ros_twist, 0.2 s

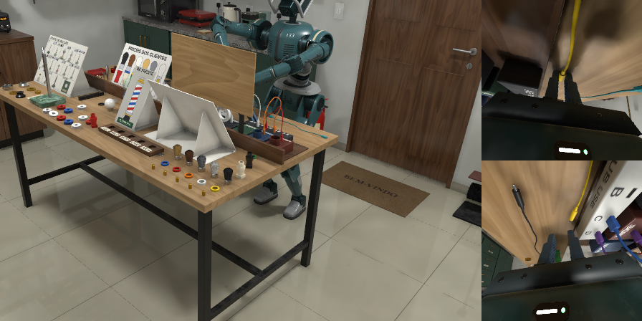R 515 -141 79, 16 -47 -87, 95 32 0, 24. L 537 191 16, -7 60 -80, -99 -12 0, 12. Base. Camera 2204 1553 872, -68 -59 -44, -67 74 4

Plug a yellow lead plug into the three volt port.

right_twist: {linear: {x: 0.000, y: 0.000, z: 0.000}, angular: {x: 0.00, y: 0.00, z: 0.00}}
right_gripper: {position: 0.024}
left_twist: {linear: {x: 0.000, y: 0.000, z: 0.000}, angular: {x: 0.00, y: 0.00, z: 0.00}}
left_gripper: {position: 0.000}
cmd_vel: {linear: {x: 0.000, y: 0.000}, angular: {z: 0.00}}
